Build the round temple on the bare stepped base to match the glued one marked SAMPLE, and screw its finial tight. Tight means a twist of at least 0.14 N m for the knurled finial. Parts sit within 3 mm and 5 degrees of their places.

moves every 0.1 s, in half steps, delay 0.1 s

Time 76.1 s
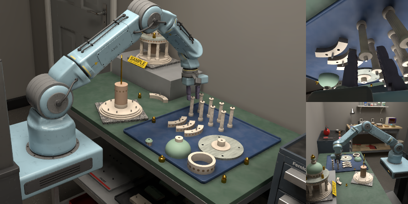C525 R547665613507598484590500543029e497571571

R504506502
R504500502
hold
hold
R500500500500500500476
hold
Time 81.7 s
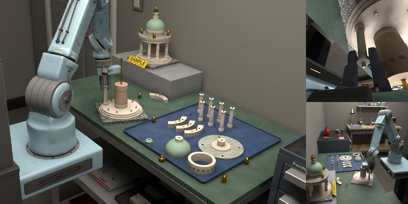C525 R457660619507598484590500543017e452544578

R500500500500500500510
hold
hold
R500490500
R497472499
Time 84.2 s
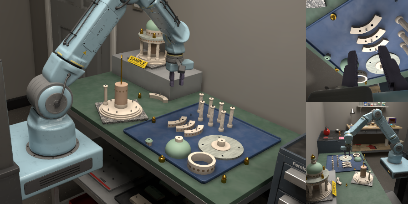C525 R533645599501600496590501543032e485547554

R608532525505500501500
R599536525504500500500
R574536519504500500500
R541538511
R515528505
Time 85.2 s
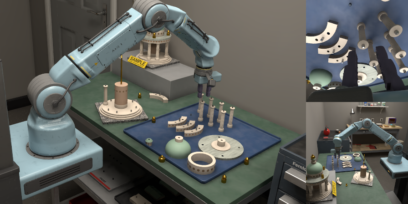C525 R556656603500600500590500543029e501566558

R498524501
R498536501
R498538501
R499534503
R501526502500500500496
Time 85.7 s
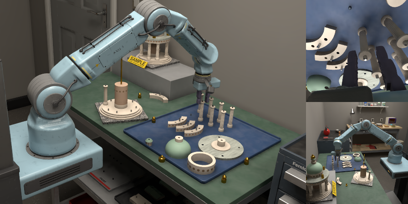C525 R556665604500600500590500543029e503570560

R504516502
R505506501
hold
hold
R500498500500500500476
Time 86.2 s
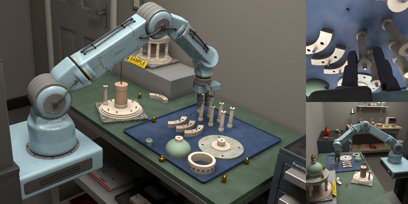C525 R557667604500600500590500543025e504572560

hold
hold
hold
hold
hold
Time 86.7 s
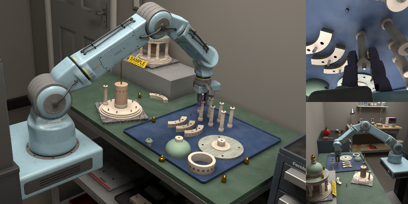C525 R557666604500600500590500543018e504571560

R498478501
R492458502
R462452518
R429458537
R404458550
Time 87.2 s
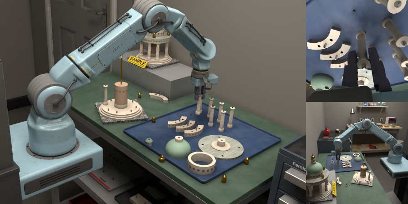C525 R549657608500600500590500543018e498564561

R396458548
R394458549
R392458552
R394460556
R396462556
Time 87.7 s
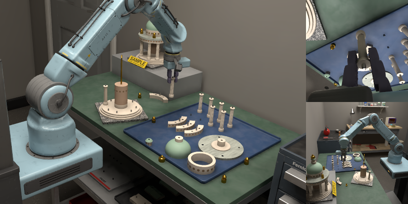C525 R521646623500600500590500543018e481551566

R390462558
R389464556
R388466554
R388468547
R387464525
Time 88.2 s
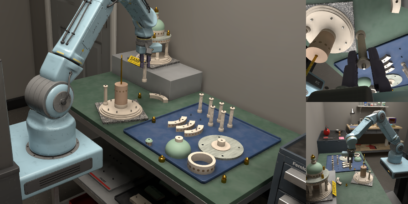C525 R491636638500600500590500543018e465545572

R388462494
R396466466
R410480449
R432516452
R454550465
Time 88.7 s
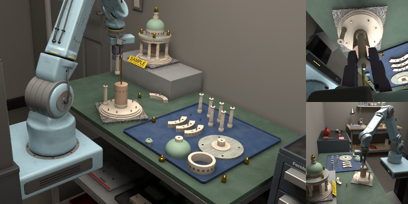C525 R463633630500600500590500543018e451535564

R476566484
R490566494
R500568500
R503570501
R502560499
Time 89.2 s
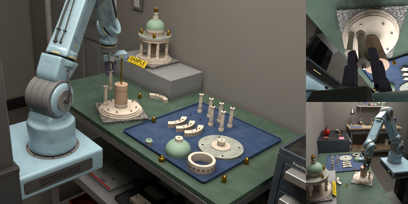C525 R462650628500600500590500543018e453541572

R500542500
R500522500
R500508500
hold
hold
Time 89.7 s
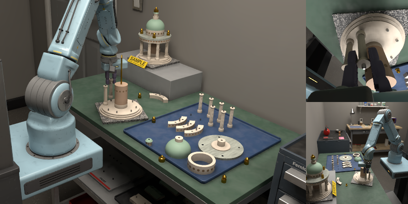C525 R462656628500600500590500543017e454543575

hold
R500504500
R501508502499500498500
R500510500
R502508499
R501508497
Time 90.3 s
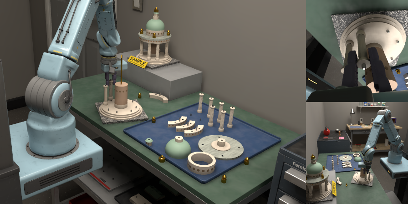C525 R462658628501600500590500543018e454544577

R502510499
R500510500
R500510500
hold
hold
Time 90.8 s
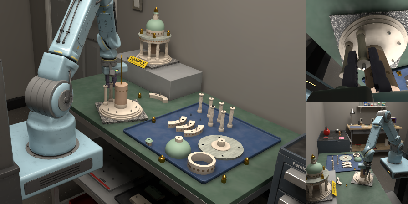C525 R462660628501600500590500543018e455545578

hold
R500500500500500500515
R500500500500500500510
hold
hold
R498490501
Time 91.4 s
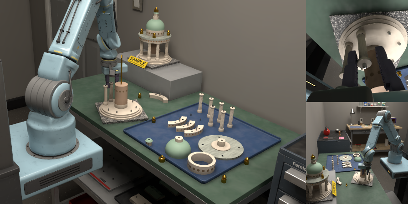C525 R462660628501600500590500543028e455545578

R497470499
R497440499
R497406499
R498384501
R501376502
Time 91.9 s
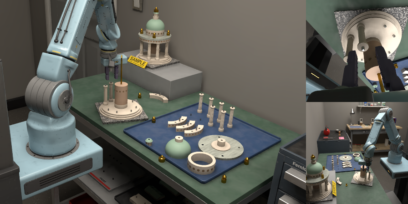C525 R461644628501600500590499543028e451537567

R518400522500502500500
R547434556500506500500
R575478572498508501500
R594516565498508501500
R607538539500510500500
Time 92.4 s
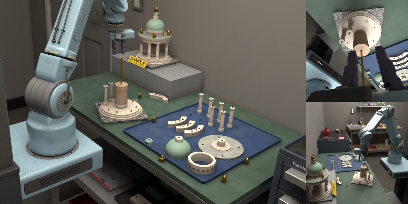C525 R473626639501600500592499539028e456540570

R614542505500510500500
R620540478500508500500
R619540469500508500500
R619538469502510499500
R618528475502510499500
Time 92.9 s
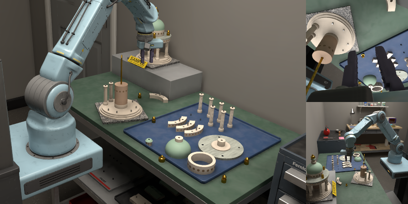C525 R504637637500600499595500531028e472550573

R616524476500508500500
R614528477500508500500
R616534473500508500500
R618536472500508500500
R618538472502508499500
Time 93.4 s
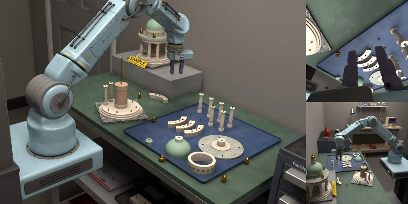C525 R536645629500600499597500524028e489564572

R608536474502508499500
R581536480500506500500
R545540490500504500500
R517532497
R504514500
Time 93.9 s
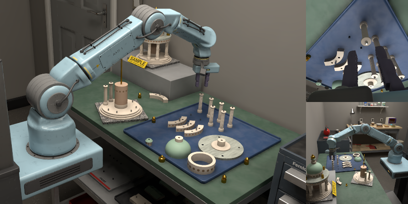C525 R557655624499600500598501518028e500577572

hold
hold
R498512501
R500526500
R502536499
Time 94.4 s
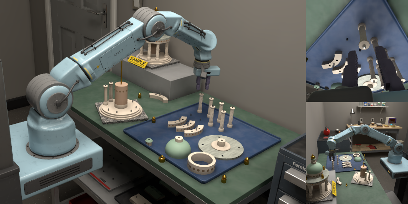C525 R557658624500600500598500518028e501579572

R503538498
R502534499
R501528502500500500496
R501516502
R504506502
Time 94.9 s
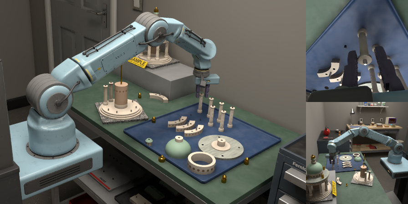C525 R557666624500600500598500518024e503583573

hold
R502500499
R502500499500500500477
hold
R500500500
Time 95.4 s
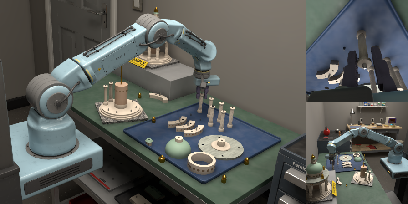C525 R558666624500600500598500518019e503584573

hold
hold
hold
R497478499
R491458496
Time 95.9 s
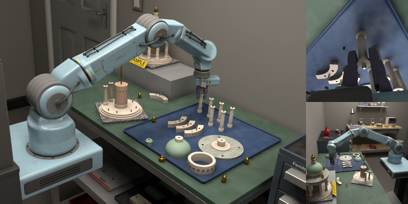C525 R558666624500600500598500518018e502582573

R460456484500502500500
R431472469500506500500
R408480459500508500500
R398486453500508500500
R390488447498508501500e436414475
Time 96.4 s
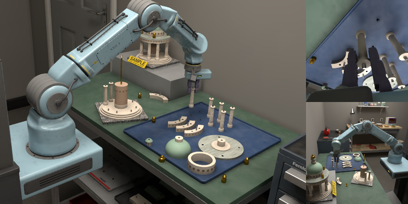C525 R542658617500600500599500514018e491561567

R389488442498508501500e435422473
R388488443500508500500e433428470
R385486447500508500500e432436471
R385488451499508503500e434444474
R388494452499508503500
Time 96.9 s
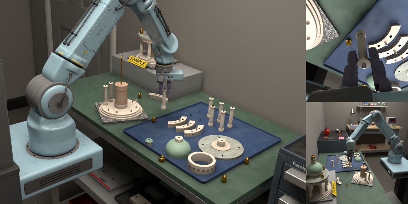C525 R511654603501600500600499506018e473542560

R383496455498508501500
R376494459500510500500
R378492482500510500500
R383490511498508501500
R393490540498508501500
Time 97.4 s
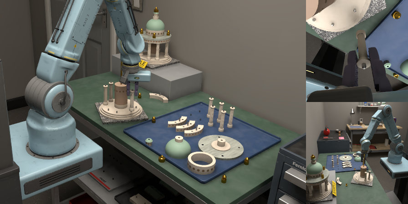C525 R479653595500600500600500497018e454533557

R408490557498508501500
R434504550501506502500
R466524529
R490526511
R498512504
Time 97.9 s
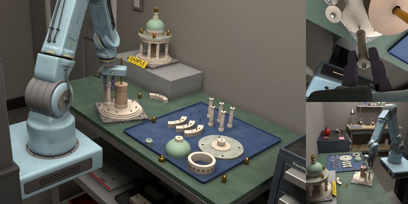C525 R461654606500600500600500492018e448535564

hold
hold
hold
R501504502499500498500
R502508503
R502510503497500499500
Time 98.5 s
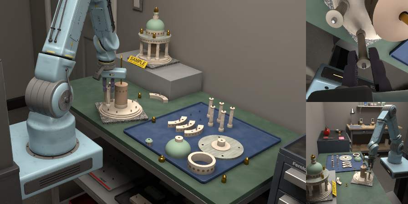C525 R461656606500600500600500492018e448535566

R501508502
R500510500
R500512500
R500512500
R498510501
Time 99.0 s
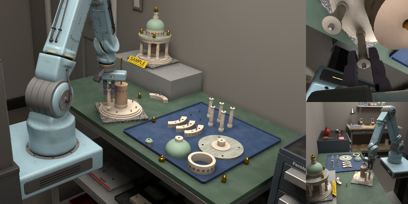C525 R461658606500600499600500492018e449537568

R500508500
R500508500
hold
hold
R500502500500500500515
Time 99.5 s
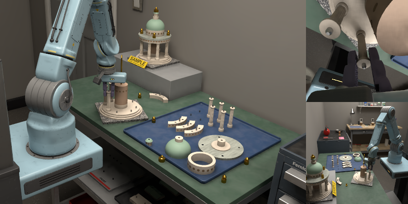C525 R461660606500600499600499492018e449538569

R500502500500500500510
hold
hold
R500496500
R497478499
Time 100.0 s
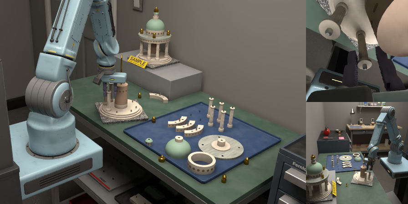C525 R461660606500600499600499492028e449538569

R500458496
R517442481
R540438462
R568462439
R590488433
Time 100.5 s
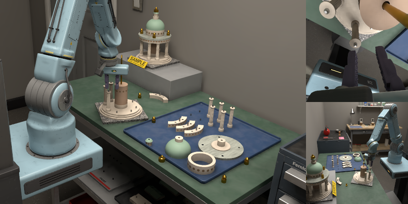C525 R469647598501600499600499492028e449531555

R608498459
R617498489
R618500512
R615504525
R614506535
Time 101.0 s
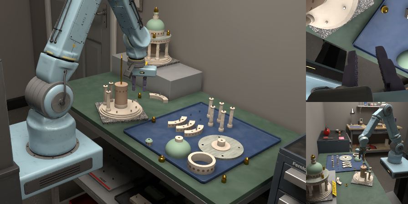C525 R497647594500600499600500492028e464535554

R617506540
R616506539502500499500
R617508538
R620508538
R620506543
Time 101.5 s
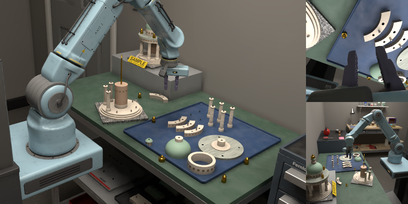C525 R532649605500600499600500492028e483550561

R615504541
R611504539
R603508532
R593510529503500501500
R568520520
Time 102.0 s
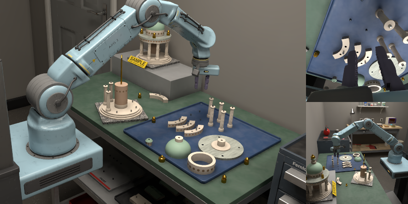C525 R558650613500600499600500493028e500572568

R537532508
R512524505
R504510502
R498502501
hold
